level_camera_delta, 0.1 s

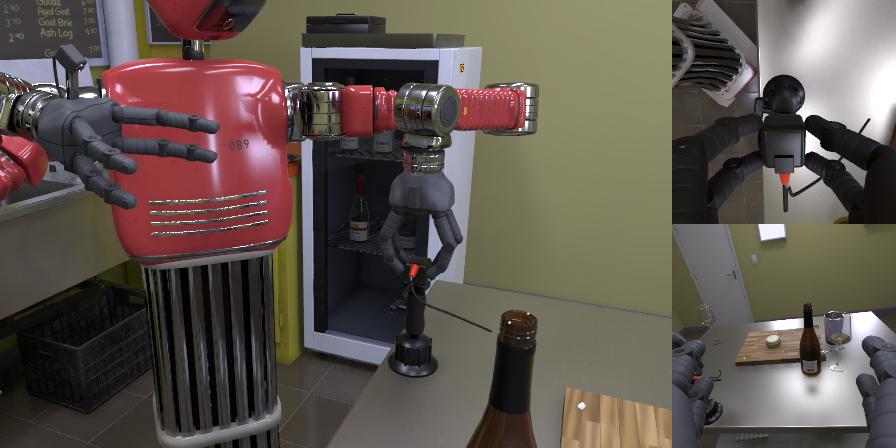R -176 122 590, 93 22 -31, -34 11 -93, 126, tips 18 -74 147, 18 74 147, -18 74 147, -18 -74 147. L 129 329 808, 0 100 -1, 91 0 -40, 34, tips 19 24 145, 18 -26 146, -18 -24 146, -18 26 146. Camera 505, 0 31 95, 100 -1 0

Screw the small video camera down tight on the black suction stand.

R500500500 L501502500500500500504t500504500i500498500m500498500r500503499
